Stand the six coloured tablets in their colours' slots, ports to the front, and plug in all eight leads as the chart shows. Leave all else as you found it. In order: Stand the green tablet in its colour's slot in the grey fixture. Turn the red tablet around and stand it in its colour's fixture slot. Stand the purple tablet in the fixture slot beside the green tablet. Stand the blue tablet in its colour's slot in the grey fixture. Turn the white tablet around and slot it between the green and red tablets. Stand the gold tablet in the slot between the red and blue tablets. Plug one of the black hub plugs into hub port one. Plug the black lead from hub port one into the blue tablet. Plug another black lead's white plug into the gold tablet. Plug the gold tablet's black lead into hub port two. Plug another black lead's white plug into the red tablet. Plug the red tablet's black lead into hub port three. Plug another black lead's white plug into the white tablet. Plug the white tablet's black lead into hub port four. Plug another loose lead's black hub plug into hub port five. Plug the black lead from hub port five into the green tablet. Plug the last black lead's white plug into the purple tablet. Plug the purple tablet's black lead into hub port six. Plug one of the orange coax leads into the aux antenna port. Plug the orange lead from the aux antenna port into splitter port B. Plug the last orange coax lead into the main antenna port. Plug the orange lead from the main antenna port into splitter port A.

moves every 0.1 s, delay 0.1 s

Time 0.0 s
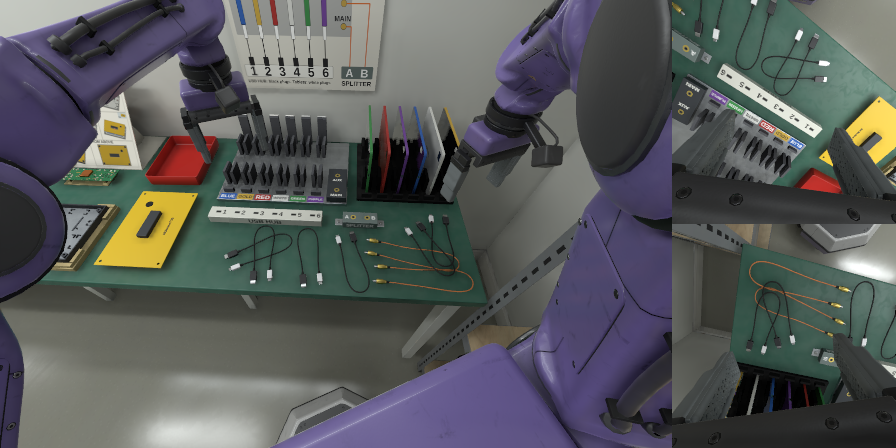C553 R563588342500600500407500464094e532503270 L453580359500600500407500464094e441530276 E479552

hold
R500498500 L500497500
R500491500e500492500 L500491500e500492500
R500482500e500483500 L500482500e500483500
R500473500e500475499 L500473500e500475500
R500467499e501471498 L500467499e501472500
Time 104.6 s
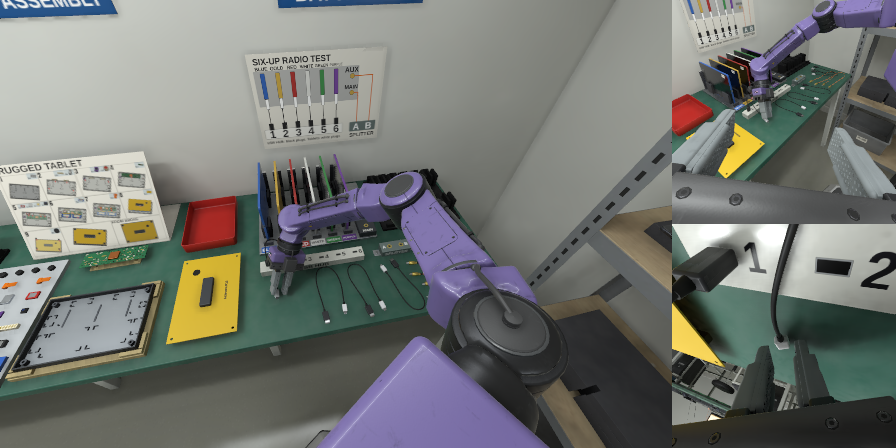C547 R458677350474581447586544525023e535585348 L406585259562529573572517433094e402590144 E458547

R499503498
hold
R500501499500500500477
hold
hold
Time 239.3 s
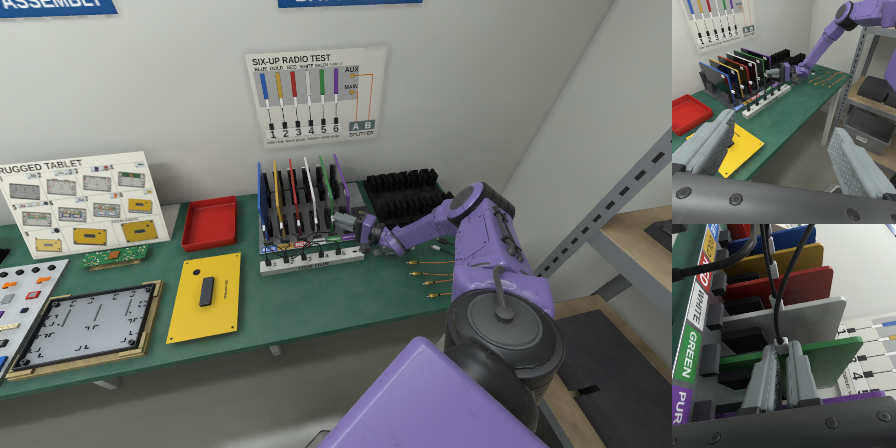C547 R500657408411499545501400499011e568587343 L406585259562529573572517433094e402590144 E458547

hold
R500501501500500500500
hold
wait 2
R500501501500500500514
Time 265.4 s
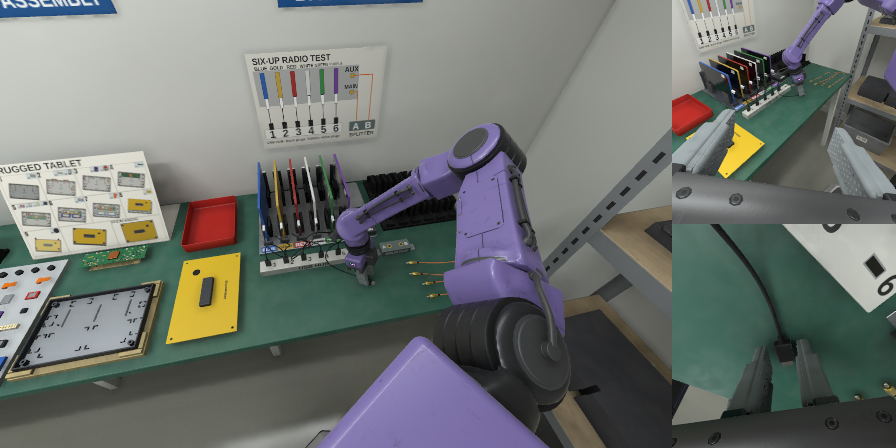C547 R524678362523596487548501588027e561560346 L406585259562529573572517433094e402590144 E458547

R499506500501500500500
hold
R500501500501500500473
R500500500500500500500
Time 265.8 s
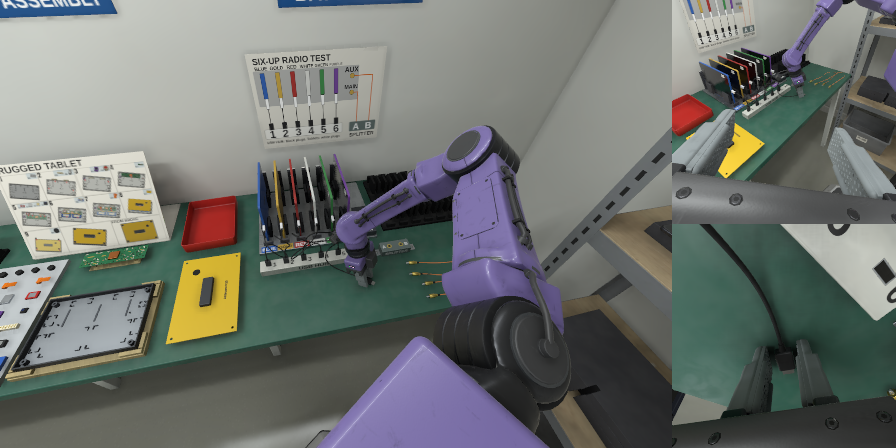C547 R524680363523597488548500588027e560562347 L406585259562529573572517433094e402590144 E458547

hold
hold
hold
hold
R500493500
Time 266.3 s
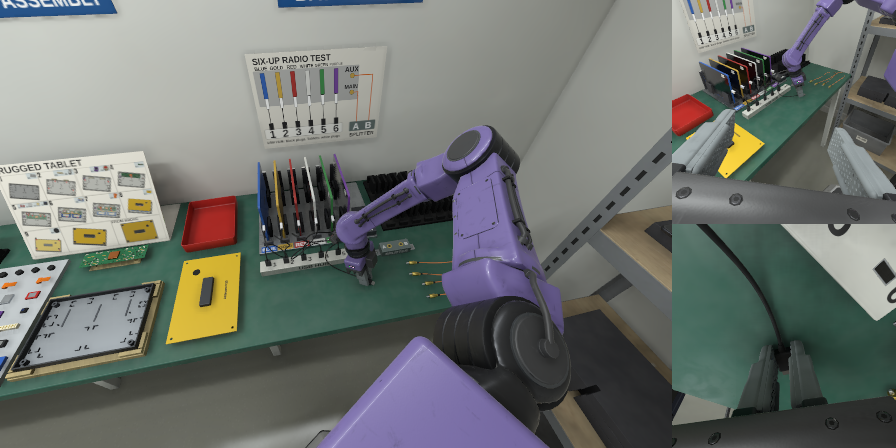C547 R524680362523597487548500588016e560562346 L406585259562529573572517433094e402590144 E458547

R500484501
R500470501502502498500
R500459502505504494500e508476493
R501447505512507488500e497465492
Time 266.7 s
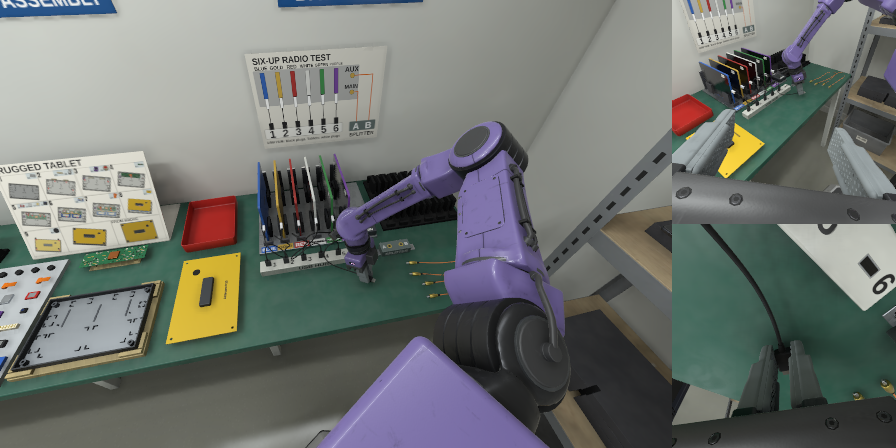C547 R524674363523597488549499587016e562559345 L406585259562529573572517432094e402590143 E458547

R502439508518510483500e482456491
R502437511524512480500e470448489
R502440514528513480500e461447486
R502448515532513483500e456452485
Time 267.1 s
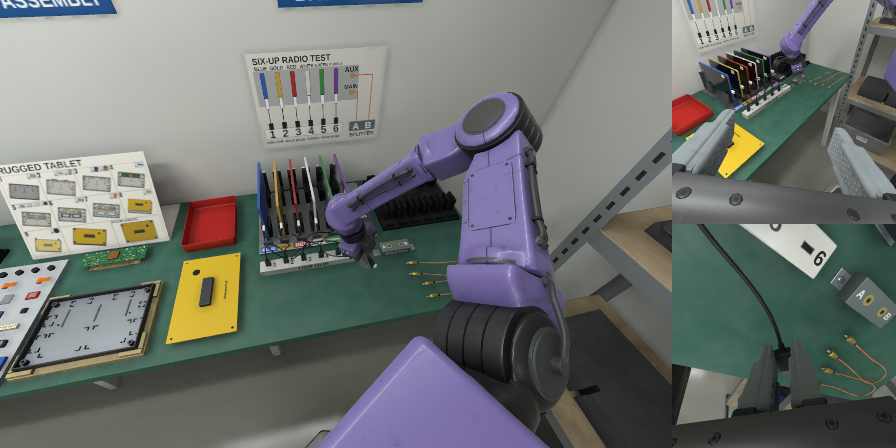C547 R524657365537593503555476580016e559548343 L406585259562529573572517432094e402590144 E458547

R502458516535512486500e453459484
R501469515537510491500
R500478515538508495500
R498484515538506499500
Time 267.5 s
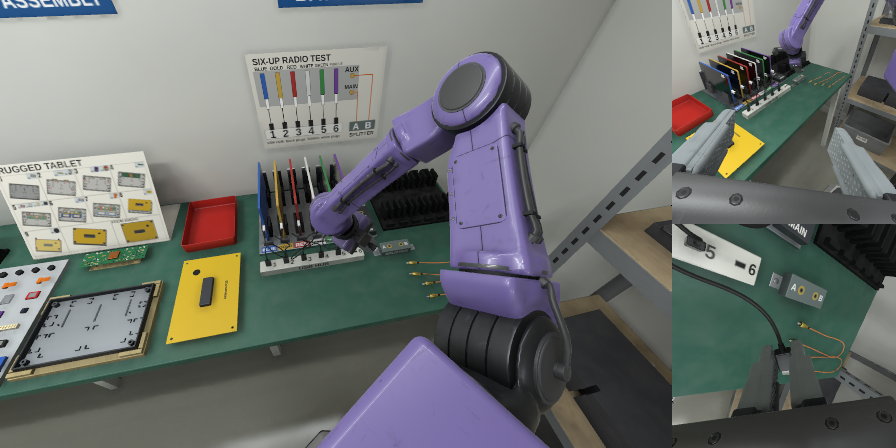C547 R525643370553579532558439554016e543532337 L406585259562529573572517432094e402590144 E458547

R497488515538504503500e456488487
R496490515537501508500e463493489
R495491514536499512500e468496490
R495491514534497517500e474498492
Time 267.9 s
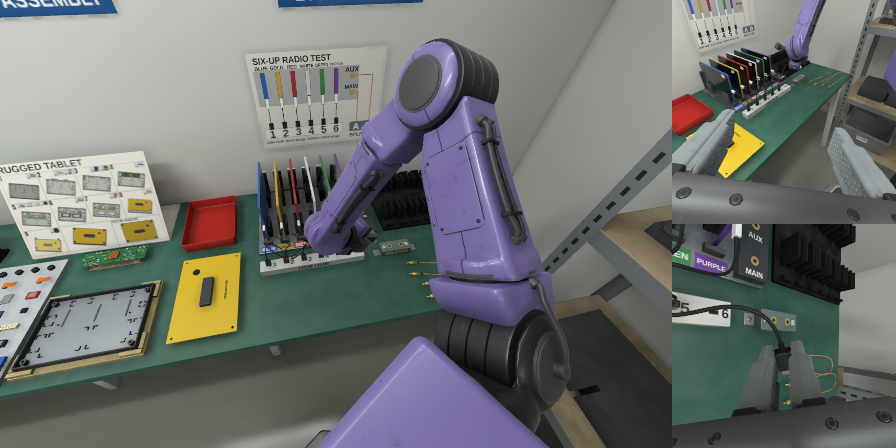C547 R524640375552565556562427528016e533529334 L406585259562529573572517433094e402590144 E458547

R494492513533496520500e477501495
R493495513530494523500e483506500
R492500512528492525500e487513505
R491508511525491528500e492522512
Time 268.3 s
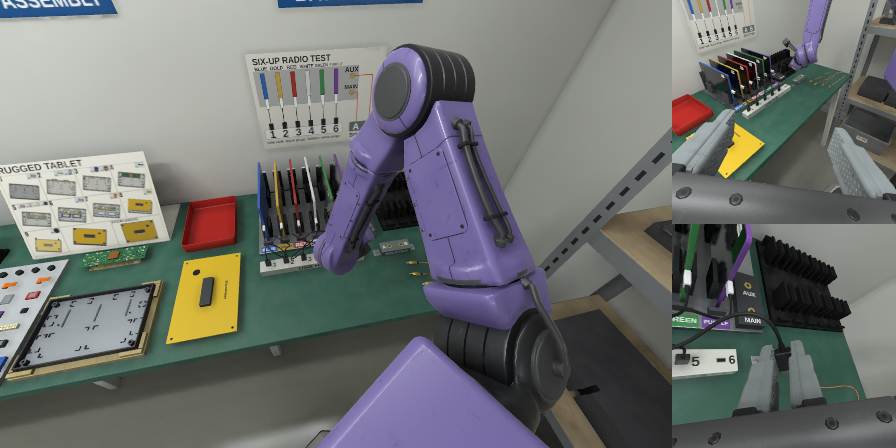C547 R522638379537550578575435506016e525529333 L406585259562529573572517433094e402590144 E458547

R490516510522489531500e496531518
R490525509518488533500e501540524
R490532508515487534500e505549527
R491538507511487533500e512555528
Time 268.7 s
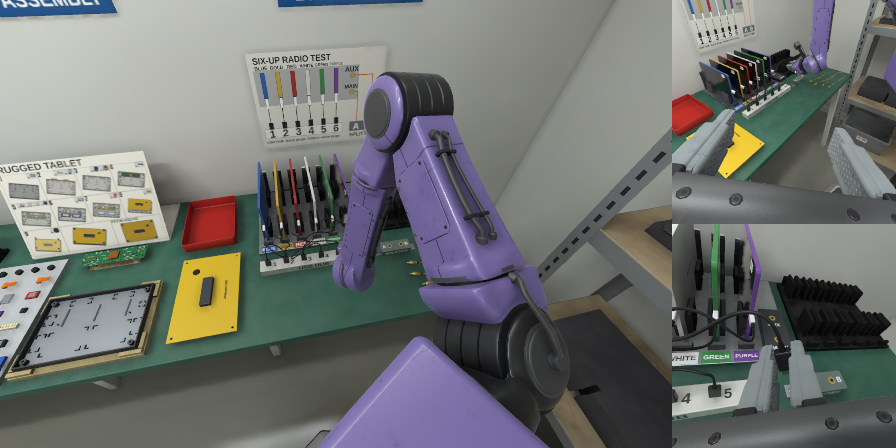C547 R519643382514538591592460503016e523537337 L406584259562529573572517433094e402590144 E458547

R492541507509487532500
R493541507506488528500
R495539508504490522500
R497534508502493515500
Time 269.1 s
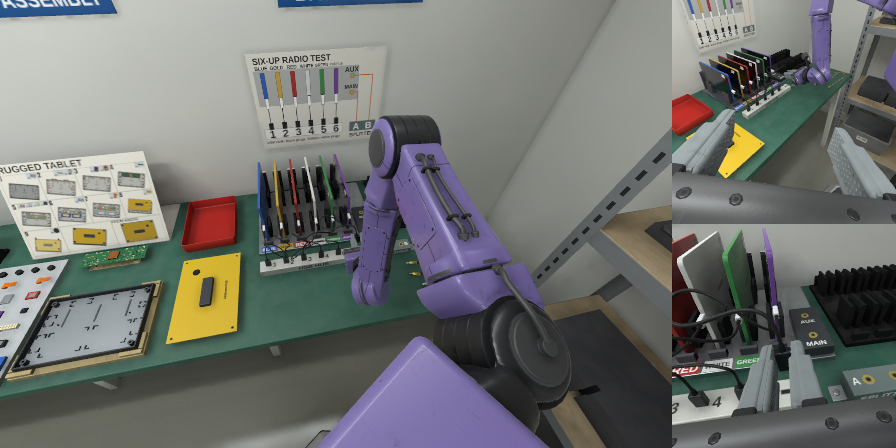C547 R516655384490530595599491513016e527554345 L406585259562529573572517433094e402590144 E458547

R498528509
R499519506
R500510504
hold
